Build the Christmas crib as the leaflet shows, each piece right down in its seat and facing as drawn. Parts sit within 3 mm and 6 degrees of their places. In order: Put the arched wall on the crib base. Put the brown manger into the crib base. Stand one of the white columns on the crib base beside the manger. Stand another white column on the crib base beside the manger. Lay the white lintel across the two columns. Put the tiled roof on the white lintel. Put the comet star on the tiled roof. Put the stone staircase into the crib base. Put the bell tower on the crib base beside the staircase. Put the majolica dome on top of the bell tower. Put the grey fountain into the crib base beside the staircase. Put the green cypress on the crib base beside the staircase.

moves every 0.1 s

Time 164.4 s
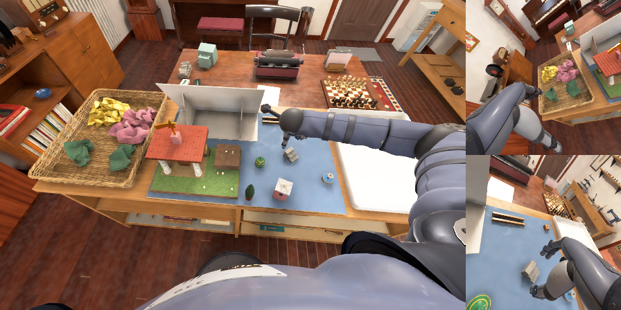C557 R556642359500600500565500576063t515508624i524585626m506586626r490540566l479539560e609577300 L370564291500600500519500402096t515512623i521394624m504394625r487393622l472396602e365572213 E489556

R472466497500488500500
R469472497500487500500
R467477497499486500500
R464478498499487500500e485494514
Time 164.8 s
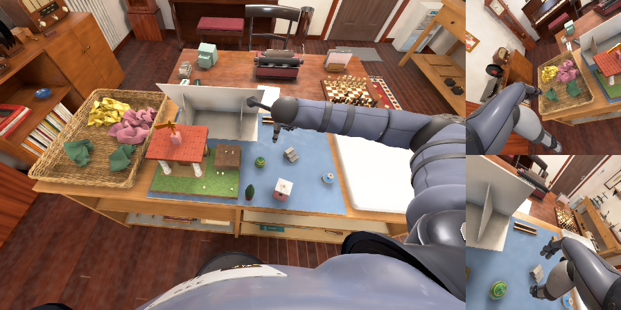C557 R542630358500600500548500588063t515508624i524585626m506586626r490540566l479539560e606575304 L370564291500600500519500402096t515512623i521394624m504394625r487393622l472396602e365572213 E489556

R461478498500488500500
R460478497500488500500
R460478497500487500500
R461478497500487500500e478492516
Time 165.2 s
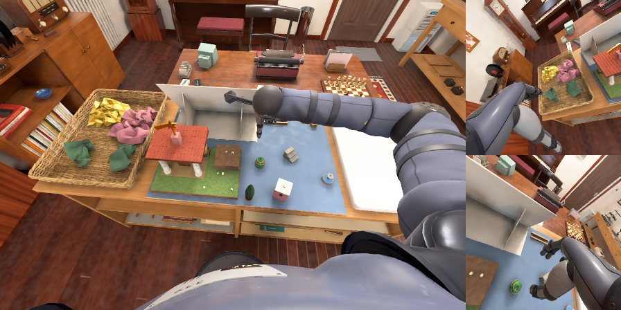C557 R525621357500600500531500595063t515508624i524585626m506586626r490540566l479539560e597573311 L370564291500600500519500402096t515512623i521394624m504394625r487393622l472396602e365573213 E489556

R462478497500488500500
R462477498500488501500
R461477498500487501500
R460477498500487500500
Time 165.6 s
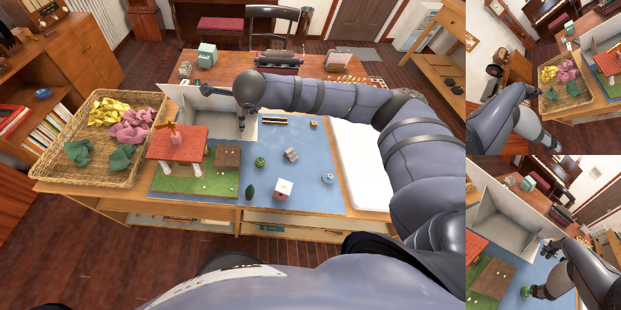C557 R508611356500600500512500599063t515508624i524585626m506586626r490540566l479539560e586569317 L370564291500600500519500402096t515512623i521394624m504394625r487393622l472396602e365573213 E489556

R460478497500488500500e472488513
R461478497500487500500
R461479496500487500500
R459484497500489501500
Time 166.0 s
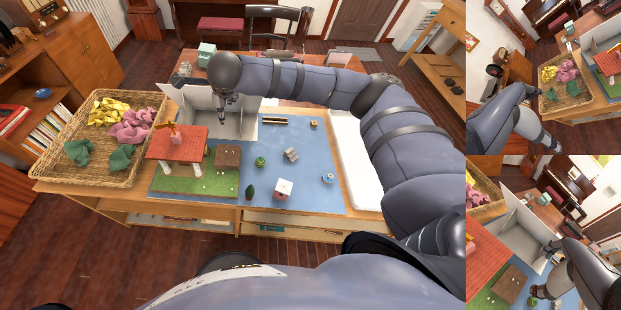C557 R490601354500600500494500600063t515508624i524585626m506586626r490540566l479539560e574564323 L370564291500600500519500402096t515512623i521394624m504394625r487393622l472396602e365572213 E489556

R457490498500490501500
R456495500500491500500e464495505
R455498501500492500500
R455499501501492500500
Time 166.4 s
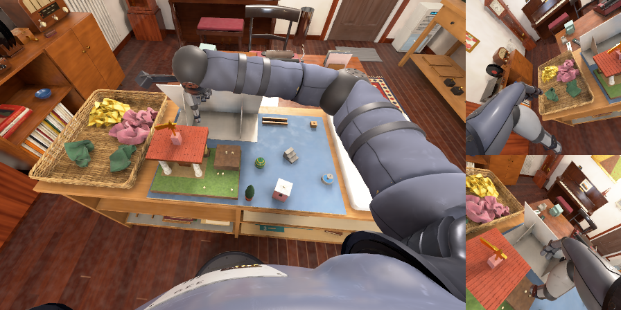C557 R471600355501600499481501598063t515508624i524585626m506586626r490540566l479539560e558563325 L370564291500600500519500402096t515512623i521394624m504394625r487393622l472396602e365573213 E489556

R455500501501492501500
R455499501500492501500e464495498
R456499500500492501500
R456499499501491500500
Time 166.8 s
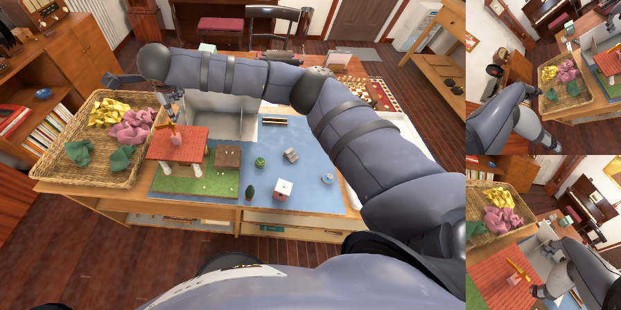C557 R451600355501600500468501595063t515508624i524585626m506586626r490540566l479539560e541562324 L370564291500600500519500402096t515512623i521394624m504394625r487393622l472396602e365573213 E489556

R456501499501491500500
R460507500500493501500e467491492
R467516501500494501500
R482529501e485507494
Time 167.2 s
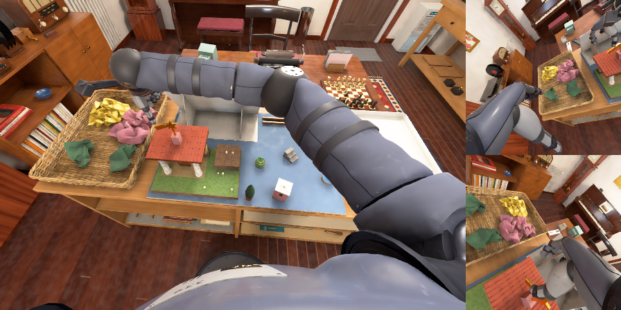C557 R435605355501600500458501591063t515508624i524585626m506586626r490540566l479539560e527560321 L370564291500600500519500402096t515512623i521394624m504394625r487393622l472396602e365573213 E489556

R495537500
R501526501
hold
R501501500
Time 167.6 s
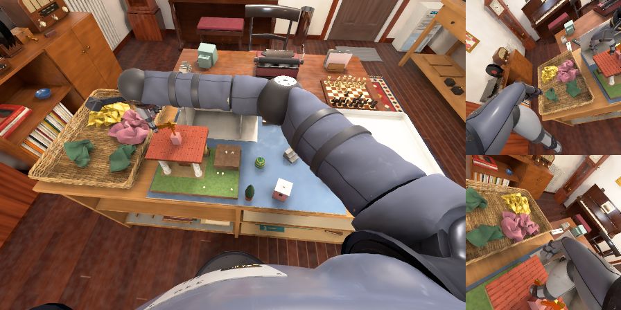C557 R434613355500600500458500591063t515508624i524585626m506586626r490540566l479539560e525564319 L370564291500600500519500402096t515512623i521394624m504394625r487393622l472396602e365573212 E489556

hold
hold
R501500501
R501500502
